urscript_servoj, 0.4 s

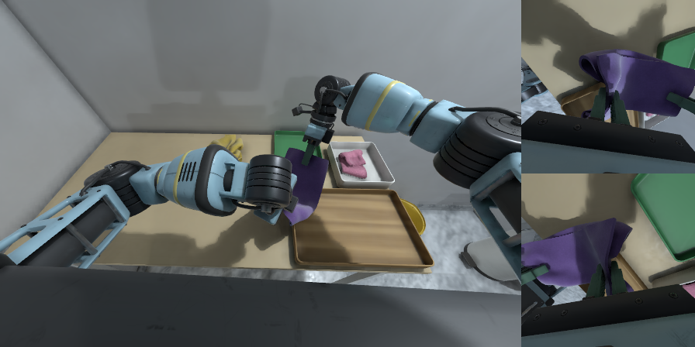R joints 111 19 -97 58 -67 91 -25, 565 -126 146, -33 18 -93, 82 -43 -37, 12. L joints 88 13 -77 119 -130 99 -22, 401 -37 146, 33 -17 -93, 82 -43 37, 10. Torso joints 438. Base. Head 3 52. Camera 172 3 562, 62 3 -78, 5 -100 0
servoj([1.9401, 0.3261, -1.6962, 1.0080, -1.1745, 1.5934, -0.4279]) # right
rq_move(228) # right
servoj([1.5396, 0.2200, -1.3512, 2.0684, -2.2707, 1.7353, -0.3850]) # left
rq_move(231) # left
set_torso([0.438])
set_base([0.000, 0.000, 0.0000])
set_head([0.0512, 0.9001])

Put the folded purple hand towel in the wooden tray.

servoj([1.9409, 0.3245, -1.6967, 1.0075, -1.1741, 1.5946, -0.4237]) # right
rq_move(234) # right
servoj([1.5398, 0.2205, -1.3517, 2.0704, -2.2708, 1.7345, -0.3863]) # left
rq_move(237) # left
set_base([-0.012, -0.026, -0.2074])
